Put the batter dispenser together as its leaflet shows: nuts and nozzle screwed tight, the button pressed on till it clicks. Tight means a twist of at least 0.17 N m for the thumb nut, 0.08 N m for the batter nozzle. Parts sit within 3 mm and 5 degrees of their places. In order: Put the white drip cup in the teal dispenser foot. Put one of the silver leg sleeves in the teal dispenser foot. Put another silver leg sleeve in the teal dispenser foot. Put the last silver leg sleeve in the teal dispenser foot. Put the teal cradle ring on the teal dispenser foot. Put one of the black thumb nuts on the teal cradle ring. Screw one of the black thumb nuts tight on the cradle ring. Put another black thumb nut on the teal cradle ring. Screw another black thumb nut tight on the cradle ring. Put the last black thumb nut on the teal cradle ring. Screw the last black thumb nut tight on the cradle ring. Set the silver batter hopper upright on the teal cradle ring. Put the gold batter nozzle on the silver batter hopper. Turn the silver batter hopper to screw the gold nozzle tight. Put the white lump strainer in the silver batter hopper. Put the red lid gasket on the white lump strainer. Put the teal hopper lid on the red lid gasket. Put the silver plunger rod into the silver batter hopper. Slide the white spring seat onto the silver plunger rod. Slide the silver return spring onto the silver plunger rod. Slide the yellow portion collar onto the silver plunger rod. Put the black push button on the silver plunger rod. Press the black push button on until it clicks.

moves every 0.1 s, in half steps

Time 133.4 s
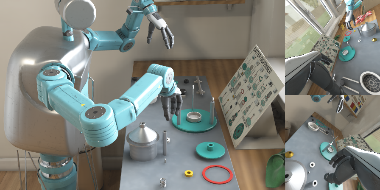C527 R514678559501600500548499588031t515524625i521570625m504570625e460641482 L509650673501600499426501567096t515512623i521394624m504394625e467661721

R464530462499466503500
R468528465499468503500
R475520475500476500500
hold
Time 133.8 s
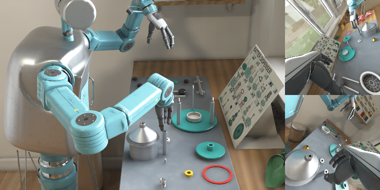C527 R507683552501600500530499595031t515524625i521570625m504570625e453643479 L509650673501600499426501567096t515512623i521394624m504394625e467661721

hold
hold
hold
R501520497e497498499
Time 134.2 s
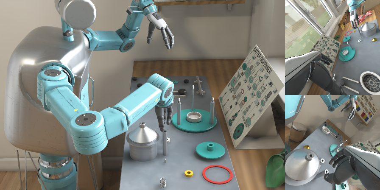C527 R508683553501600500530500595031t515524625i521570625m504570625e453643478 L509650673501600499426501567096t515512623i521394624m504394625e467661721

R502536499498500501500
R500540500
R501538502
R501532502
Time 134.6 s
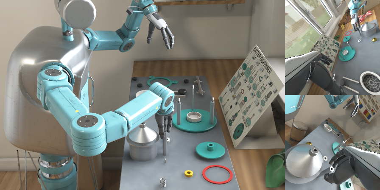C527 R508691553500600500530500595031t515524625i521570625m504570625e453645479 L509650673501600499426501567096t515512623i521394624m504394625e467661721

R501526502
R500516500
hold
R500500500
Rt500504500i500498500m500497500
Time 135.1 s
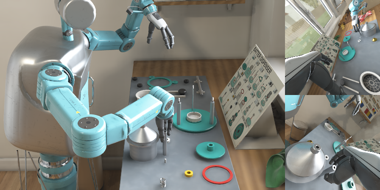C527 R508694553500600499530500595031t515524625i521570625m504570625e453646479 L509650673501600499426501567096t515512623i521394624m504394625e467661721

Rt500506500i500496500m500495500
Rt500506500i500496500
Rt500506500i500496500m500495500
Rt500505500i500496500m500495500
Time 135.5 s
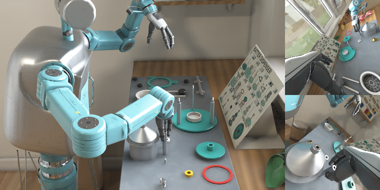C527 R508694553500600499530500595019t515531625i521565625m504564625e453646479 L509650673501600499426501567096t515512623i521394624m504394625e467661721

Rt500505500i500496500m500495500
Rt500505500i500496500m500495500
Rt500505500i500496500m500495500
Ri500496500m500495500
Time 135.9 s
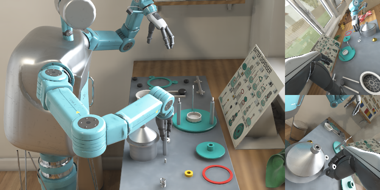C527 R508694553500600500530500595009t515535625i521561625m504559626e453646479 L509650673501600499426501567096t515512623i521394624m504394625e467661721

Rt500500499i500495500m500500499
Rt500504498i500499499m500499499
Rt500508498i500499499m500498499
Rt500507498
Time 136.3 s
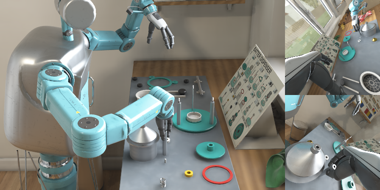C527 R508694553500600499530500595008t515536624i521560625m504559626e453646479 L509650673501600499426501567096t515512623i521394624m504394625e467661721

Rt500505499
R500498500i499497499
R500492500
R500484500
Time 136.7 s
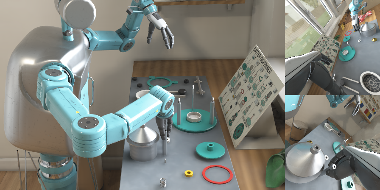C527 R508693553500600500530500595008t515536625i521560625m504558626e453646479 L509650673501600499426501567096t515512623i521394624m504394625e467661721

R500474500
R501466502
R502462499
R502466499
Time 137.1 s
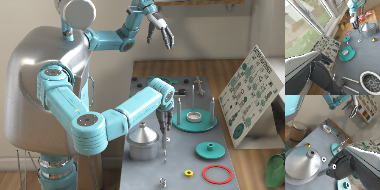C527 R508686553500600500530500595008t515536625i521560625m504558626e453644479 L509650673501600499426501567096t515512623i521394624m504394625e467661721

R500480500501500502500
hold
hold
hold
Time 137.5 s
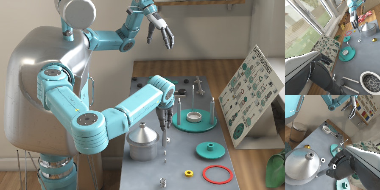C527 R508685553499600500530500595008t515536625i521560625m504558626e453644479 L509650673501600499426501567096t515512623i521394624m504394625e467661721

R506482515
R513460534
R522440550501500497500
R523430558e554468537
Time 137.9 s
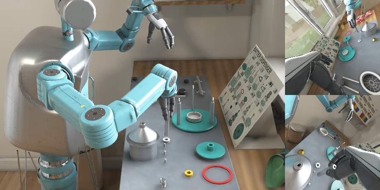C527 R511675560500600500530500595008t515536625i521560625m504558626e459641482 L509650673501600500426501567096t515512623i521394624m504394625e467661721

R525424561e554458542
R529424564e556460550
R532432569501500497500
R535444574
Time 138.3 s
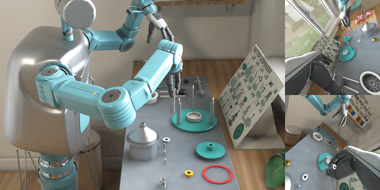C527 R518660574501600500530499595008t515536625i521560625m504558626e471633493 L509650673501600500426501567096t515512623i521394624m504394625e467661721

R538462582501500497500
R541478591
R541492596501500497500e548484583
R541498596t499505499e540482585
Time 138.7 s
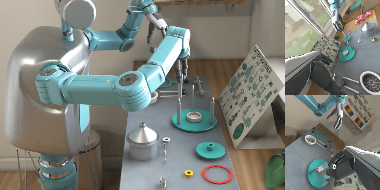C527 R526656594502600500530499595008t515536625i521560625m504558626e483629510 L509650673500600500426501567096t515512623i521394624m504394625e467661721

R542500593503500496500
R540502594
R542504593
R544502592500500496500
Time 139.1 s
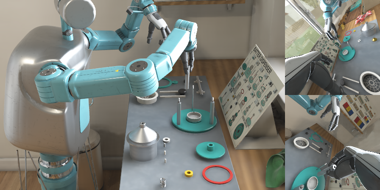C527 R535656614502600501529498596008t515536625i521560625m504558626e489627530 L509650673500600500426501567096t515512623i521394624m504394625e467661721

R543498590
R539500583
R529512559
R516524535e498500535
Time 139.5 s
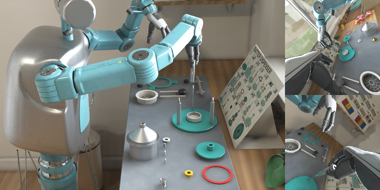C527 R542658629503600501529498596008t515536625i521560625m504558626e491627551 L509650673501600500426501567096t515512623i521394624m504394625e467661721

R508520511e499498507
hold
hold
R500500500502500499500
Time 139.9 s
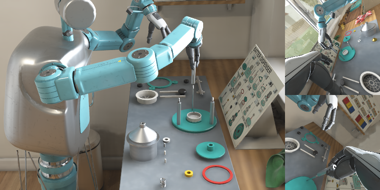C527 R542659630504600501529498596008t515536625i521560625m504558626e490626552 L509650673501600499426501567096t515512623i521394624m504394625e467661721

hold
hold
R499508498497500499500
R499518498494500501500m501497498
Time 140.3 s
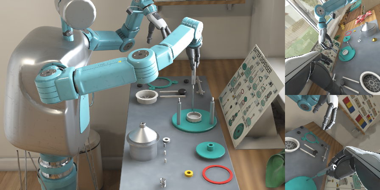C527 R542661629505600501529498596008t515536625i521560625m504558626e491627552 L509650673501600499426501567096t515512623i521394624m504394625e467661721

R501530497e501504502
R500540500
R499552498
R496564497
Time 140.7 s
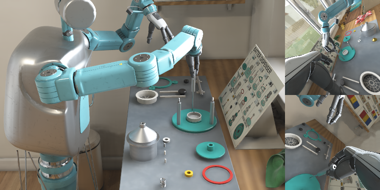C527 R542670629504600499530500596008t515536625i521560625m504558625e491630551 L509650673501600499426501567096t515512623i521394624m504394625e467661721

R498572496
R499572498
R500568500
R499564498e501528497
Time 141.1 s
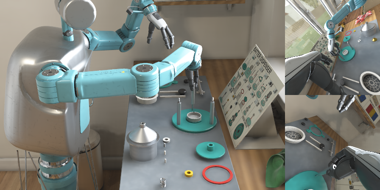C527 R542685629504600499529500596008t515537625i521560625m504559625e492638549 L509650673500600499426501567096t515512623i521394624m504394625e467661721

R499552498
R499534498
R500518500
hold
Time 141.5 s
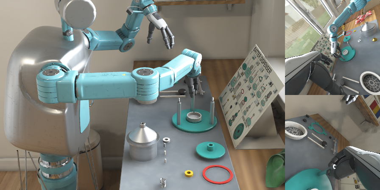C527 R542691629504600499529500596008t515537625i521560625m504559625e492642549 L509650673500600499426501567096t515512623i521394624m504394625e467661721

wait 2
Rt500502500i500499500m500498500
Rt499500500i500499500m500499500
Rt500499500i500501500m500501500
Rt500498500i500502500m500502500
Rt500498500i500503500m500503500
Rt500497500i500503500m500503500
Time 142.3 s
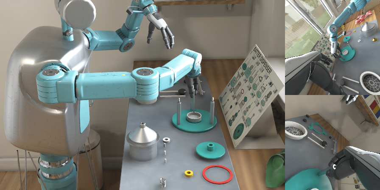C527 R542691629504600499529500596012t514535625i521562625m504562626e492642549 L509650673501600499426501567096t515512623i521394624m504394625e467661721

Rt500490499i500508500m500508499
Rt501489499i500509500m500508499
Ri500506500
Ri500501500m500502500
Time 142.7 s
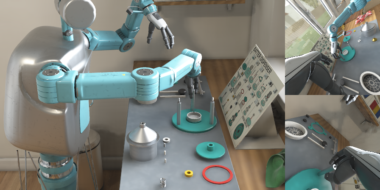C527 R542691629504600499529500596031t515525624i521571625m504570625e492642549 L509650673501600499426501567096t515512623i521394624m504394625e467661721

Rt500499500
hold
R500492500
R500474500
